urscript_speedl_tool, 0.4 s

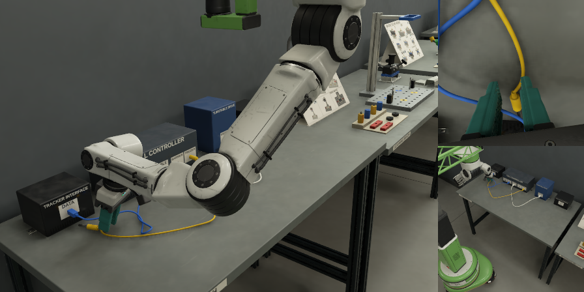R -320 600 968, -32 94 10, -30 0 -95, 26. Base. Camera 629, -2 38 92, 100 5 0

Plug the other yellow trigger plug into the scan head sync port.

speedl(in_tool([-0.061, -0.001, 0.038, 0.00, 0.00, 0.00]), a=5)
rq_move(185)
set_base([0.000, 0.000, 0.000])
